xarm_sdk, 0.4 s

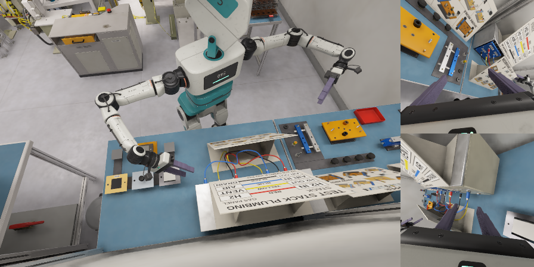R 442 -377 199, 49 61 -62, -24 -59 -77, 58. L 480 477 225, 38 -70 -60, 5 -64 77, 128. Base. Camera 684 -440 1060, -40 23 -89, 52 86 -1
right.set_servo_cartesian([442.1, -377.4, 198.9, -129.1, -8.4, -32.2])
right.set_gripper_position(387)
left.set_servo_cartesian([480.3, 476.6, 224.8, 128.2, -11.9, 19.0])
left.set_gripper_position(850)
base.move(0.0, 0.0, 0.0)

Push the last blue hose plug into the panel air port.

right.set_servo_cartesian([391.0, -410.9, 227.7, -129.4, -8.2, -31.8])
right.set_gripper_position(717)
left.set_servo_cartesian([480.2, 476.5, 224.8, 128.3, -11.9, 19.0])
